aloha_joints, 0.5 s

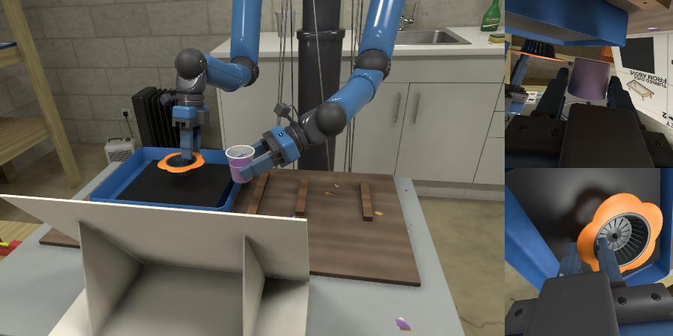R joints 10 9 105 0 -98 -90, 535 -298 888, 28 -5 -96, 94 -18 28, 26. L joints -20 21 69 61 -48 110, 620 -138 907, 40 -84 -37, 90 43 0, 54. Torso joints 692. Base. Camera 1291 47 1297, -84 -21 -49, -20 98 -6
[-0.352, 0.364, 1.199, 1.059, -0.845, 1.924, 0.57, 0.180, 0.164, 1.833, 0.004, -1.715, -1.564, 0.27, 0.692, 0.000, 0.000, 0.000]

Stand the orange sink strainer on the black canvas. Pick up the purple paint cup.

[-0.427, 0.449, 1.066, 1.117, -0.879, 1.828, 0.54, 0.190, 0.147, 1.816, -0.003, -1.677, -1.567, 0.00, 0.692, 0.000, 0.000, 0.000]
